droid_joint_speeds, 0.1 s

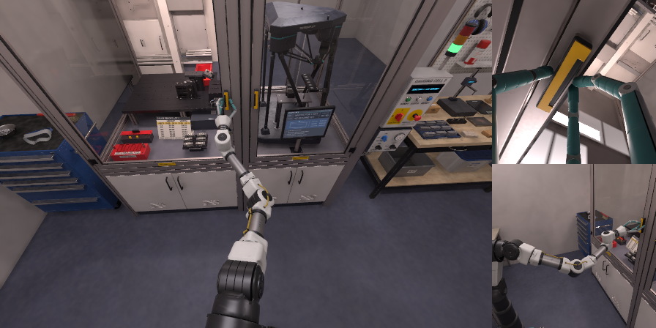R joints -14 62 44 60 -45 -30 2, 295 -1101 633, 23 -96 17, 97 23 -1, 20, tips 0 -38 200, 5 2 200, -5 2 200. Torso joints 491. Base. Head -80 49. Camera -14 -92 1293, 11 -64 -76, -99 -17 0

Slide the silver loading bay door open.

[0.01, 0.00, -0.02, 0.01, 0.01, -0.01, 0.00, 0.85, 0.000, 0.145, -0.046, -0.160, -0.093, -0.100, 0.160, -0.093, -0.100, 0.000, 0.000, 0.000, 0.00, 0.00, 0.00]
